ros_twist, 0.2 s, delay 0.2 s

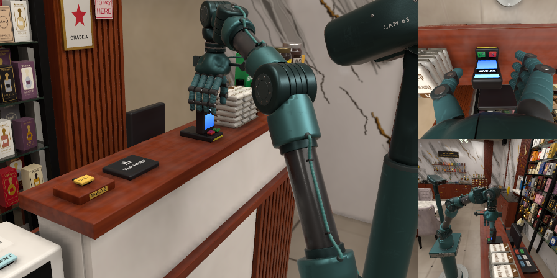R 485 -312 113, 0 0 -100, 0 100 0, 99, tips 0 -60 144, 35 57 147, 12 57 147, -12 58 147, -35 57 147. Camera -76 679 386, 47 -82 -32, -86 -51 3

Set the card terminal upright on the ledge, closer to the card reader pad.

twist: {linear: {x: 0.035, y: 0.001, z: -0.032}, angular: {x: 0.00, y: 0.00, z: 0.00}}
gripper: {position: 0.095}
thumb: {thumb_x: 0.000, thumb_y: 0.010, thumb_z: 0.001}
index: {index_x: 0.000, index_y: -0.017, index_z: 0.000}
middle: {middle_x: 0.000, middle_y: -0.016, middle_z: 0.000}
ring: {ring_x: 0.000, ring_y: -0.014, ring_z: 0.000}
little: {little_x: 0.000, little_y: -0.014, little_z: 0.000}
